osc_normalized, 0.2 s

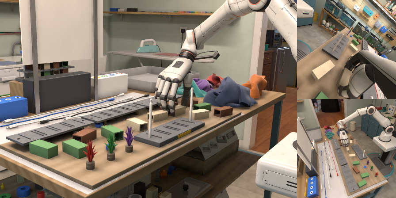R 630 -152 896, 0 0 -100, 3 100 0, 71, tips 21 20 177, 30 112 178, 6 113 178, -18 109 173, -39 111 155. Base. Camera -74 975 1233, 59 -78 -23, -79 -61 3

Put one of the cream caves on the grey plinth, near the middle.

[0.000, 0.000, 0.006, 0.000, 0.000, 0.000, 0.19, 0.006, 0.059, -0.007, 0.000, -0.032, -0.001, 0.000, -0.014, 0.000, 0.000, 0.000, 0.000, 0.000, 0.000, 0.000, 0.000, 0.000, 0.000]
